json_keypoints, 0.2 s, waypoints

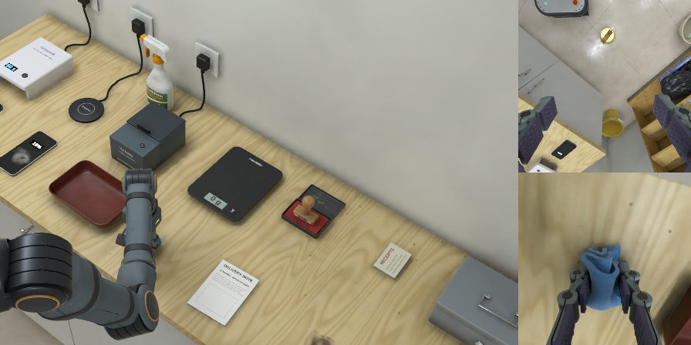R 472 -368 19, 0 0 -100, 54 84 0, 28. L 402 338 398, 0 0 -100, 0 100 0, 106. Camera -559 -385 1431, 65 -16 -74, -15 -99 7
{"right": {"points": [471.8, -367.8, 138.9, 459.3, -388.4, 18.9, 485.2, -347.9, 18.9]}, "left": {"points": [402.0, 337.7, 518.2, 401.8, 400.8, 398.2, 401.8, 274.8, 398.2]}}

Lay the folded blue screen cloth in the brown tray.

{"right": {"points": [474.9, -370.0, 154.0, 463.9, -388.0, 34.0, 486.6, -352.6, 33.9]}, "left": {"points": [402.0, 337.4, 518.3, 401.9, 400.4, 398.3, 401.9, 274.4, 398.2]}}
